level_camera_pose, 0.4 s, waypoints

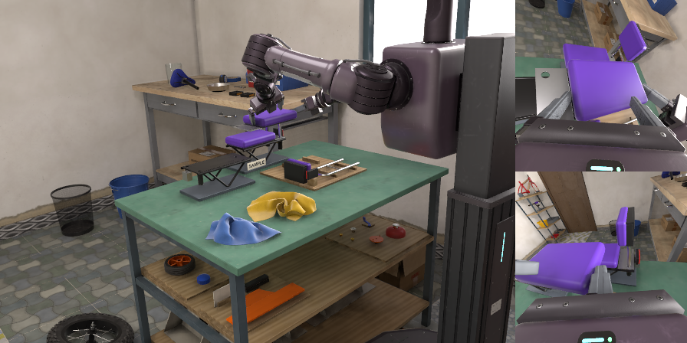R 122 388 1896, -81 40 43, 52 13 85, 0. L 14 369 1785, 0 67 74, 86 -37 34, 110. Base. Camera 630, -2 32 95, 100 5 0
R531597724419540543552513585000 L504592696500567574586463534110 B500500500

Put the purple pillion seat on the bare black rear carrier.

R512598712418540542551515585000 L487592686500567574586462535110
